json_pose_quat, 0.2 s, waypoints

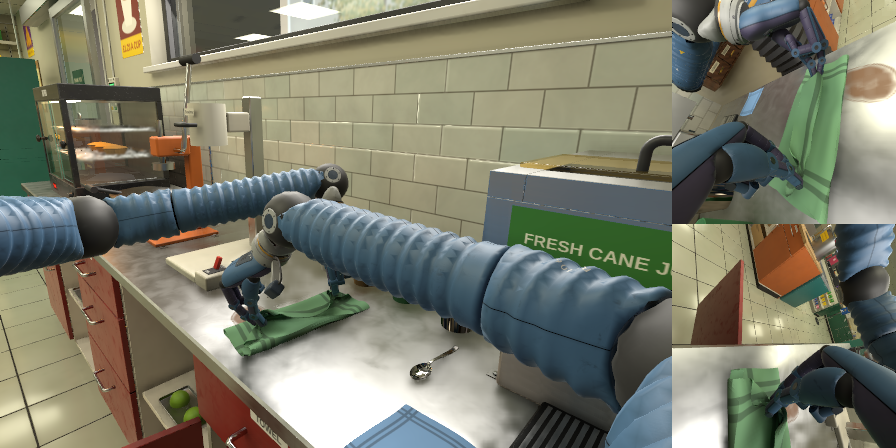R 570 386 935, 28 13 -95, -53 85 -4, 0, tips 13 32 144, 15 45 142, 6 37 71, -9 36 58. L 767 383 934, 10 -3 -99, 62 79 4, 0, tips 16 -35 144, 15 -49 142, 6 -37 69, -9 -36 58. Camera 224 -176 1301, 67 69 -27, 72 -70 1
{"right": {"position": [0.570, 0.386, 0.935], "rotation": [0.153, -0.276, 0.948, 0.025], "gripper": 0.000, "thumb": [0.013, 0.032, 0.144], "index": [0.015, 0.045, 0.142], "middle": [0.006, 0.037, 0.071], "ring": [-0.009, 0.036, 0.058]}, "left": {"position": [0.767, 0.383, 0.934], "rotation": [0.052, 0.327, 0.944, 0.005], "gripper": 0.000, "thumb": [0.016, -0.035, 0.144], "index": [0.015, -0.049, 0.142], "middle": [0.006, -0.037, 0.069], "ring": [-0.009, -0.036, 0.058]}}

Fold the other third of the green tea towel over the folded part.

{"right": {"position": [0.568, 0.386, 0.927], "rotation": [0.155, -0.322, 0.934, 0.032], "thumb": [0.016, 0.053, 0.141], "index": [0.019, 0.026, 0.132], "middle": [0.007, 0.037, 0.068], "ring": [-0.009, 0.037, 0.056]}, "left": {"position": [0.770, 0.384, 0.926], "rotation": [0.046, 0.372, 0.927, 0.004], "thumb": [0.016, -0.056, 0.141], "index": [0.018, -0.031, 0.134], "middle": [0.006, -0.037, 0.067], "ring": [-0.009, -0.037, 0.057]}}
